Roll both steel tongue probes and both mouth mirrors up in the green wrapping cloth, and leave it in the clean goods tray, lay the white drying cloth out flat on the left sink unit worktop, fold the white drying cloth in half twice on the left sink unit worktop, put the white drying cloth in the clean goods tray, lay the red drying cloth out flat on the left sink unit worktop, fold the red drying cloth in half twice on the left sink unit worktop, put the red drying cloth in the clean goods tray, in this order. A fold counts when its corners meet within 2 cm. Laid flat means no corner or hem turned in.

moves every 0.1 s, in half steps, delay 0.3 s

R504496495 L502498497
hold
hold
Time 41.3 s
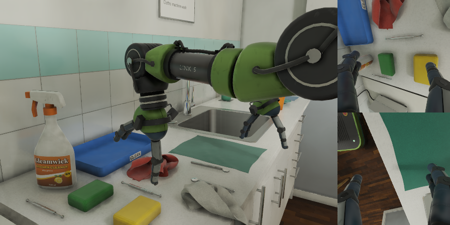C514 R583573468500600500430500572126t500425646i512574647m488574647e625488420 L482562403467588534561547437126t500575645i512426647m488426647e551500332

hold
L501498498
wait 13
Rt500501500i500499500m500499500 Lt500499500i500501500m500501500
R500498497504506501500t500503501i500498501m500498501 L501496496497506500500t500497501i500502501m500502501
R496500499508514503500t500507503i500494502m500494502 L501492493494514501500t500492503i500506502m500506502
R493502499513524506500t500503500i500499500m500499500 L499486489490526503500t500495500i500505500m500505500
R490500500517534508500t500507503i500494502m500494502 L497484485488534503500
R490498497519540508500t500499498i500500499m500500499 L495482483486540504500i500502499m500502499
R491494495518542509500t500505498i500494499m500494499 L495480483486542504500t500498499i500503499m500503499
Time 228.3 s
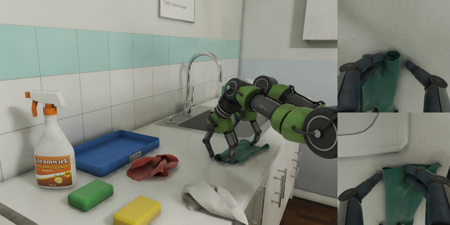C514 R578588505503600498585496447046t500468646i512531647m488531647e647555435 L546588467505600496422506562041t500529646i512472646m488472646e587537377

R498498499t500518493i500484495m500483495 L500500497498500499500t500497500i500504500m500505500
R498498499498500499500t500513496i500487497m500486497 Lt500495500i500505500m500505500
R498500499497500498500t500508498 L500498497t500495500i500505500m500506500
Rt500508498i500491498m500491497 Lt500495500i500505500m500505500
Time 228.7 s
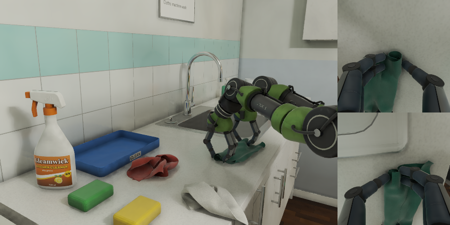C514 R578589504505600498585495447008t500490639i512514643m488515643e647555435 L546588468504600496421506562030t500524646i512476647m488476647e587537378

Ri500492498m500490497 Lt500495500i500505500m500506500
Rt500507498i500493498m500492497 Lt500498499i500501499m500502499
Rt500505499i500494498m500493498 Lt500489496i500508497m500509497
Rt500503500i500496499m500495499 Lt500482492i500514495m500515494
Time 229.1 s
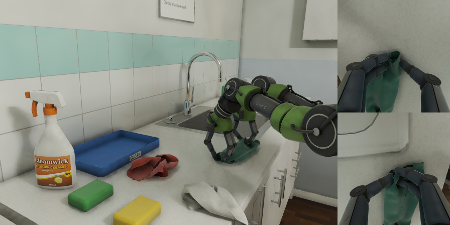C514 R577589505506600496585493447000t500495639i512509643m488510643e646554436 L546588468505600495422507562020t500518646i512482647m488481647e587537378

Rt500501501i500497500m500496500
Rt500507497i500492497m500491497 Lt500484492i500513495m500515494
Rt500510496i500491497m500490497 Li500512495
Rt500513494i500488495m500487495 Lt500485492i500513495m500514494
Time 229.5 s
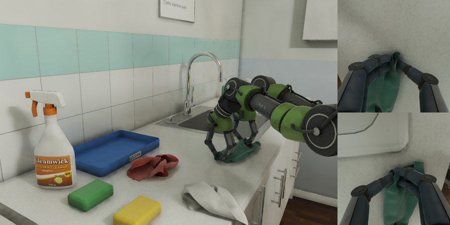C514 R577589505506600496585493447000t500494640i512509644m488510644e646554436 L546588468505600495422507562002t500508642i512489644m488488645e587537378

Ri500488495 Lt500485492
Rt500514493m500486494 L500498497m500514494
Ri500487494
R498500499 Lt500484492
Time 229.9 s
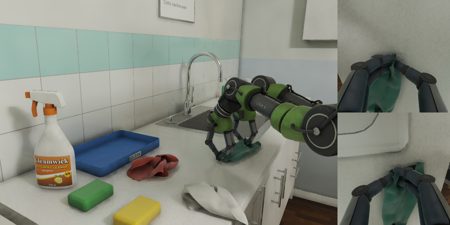C514 R577589505506600496585493447000t500495641i512508644m488509644e646554436 L546588467505600495422507562000t500507642i512490644m488490644e587537378

Li500513494
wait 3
Lm500514494
hold
R501498498 L500496497
R501496498 L500494497
R501490498 L500488497
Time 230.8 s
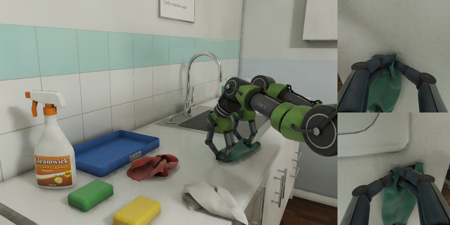C514 R577589505506600496585493447000t500495641i512507644m488509644e646554436 L546588468505600495422507562000t500507642i512490645m488490644e587537378

R501484498 L501484496
R501480498 L501482496
R501478498 L501480496
R501478498 L501480496
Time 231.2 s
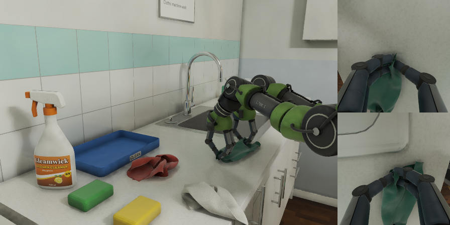C514 R577588505506600496585493447000t500495641i512507644m488508644e646554436 L546586468505600495422507562000t500507642i512490645m488490644e587537378

R501478498 L500480497
R501480498 L500482497
R501484498 L500484497
R501488498
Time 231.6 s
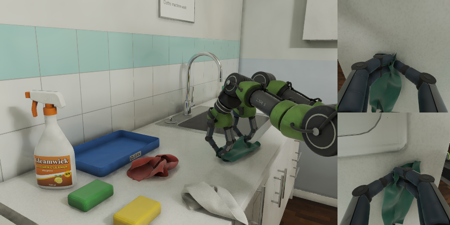C514 R577584505506600496585493447000t500495641i512507644m488508644e645554437 L546584467505600495422507562000t500507642i512490645m488490644e587537378

hold
hold
L500496497
hold
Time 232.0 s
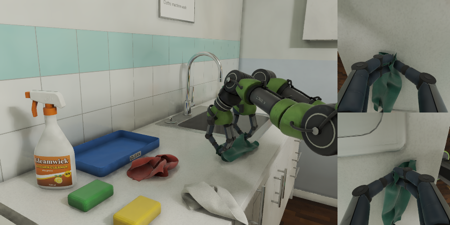C514 R577583505506600496585493447000t500495641i512507644m488508644e645553437 L546582467505600495422507562000t500507642i512490645m488490644e586537378

hold
L501498496
hold
hold
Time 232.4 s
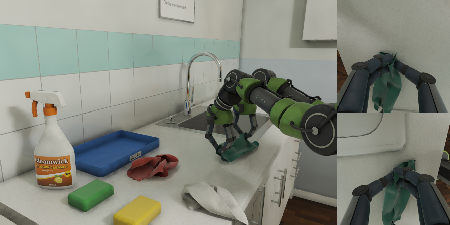C514 R577583505506600496585493447000t500495641i512507644m488508644e645553437 L546582467505600495422507562000t500507642i512490645m488490644e586536378

hold
hold
hold
hold
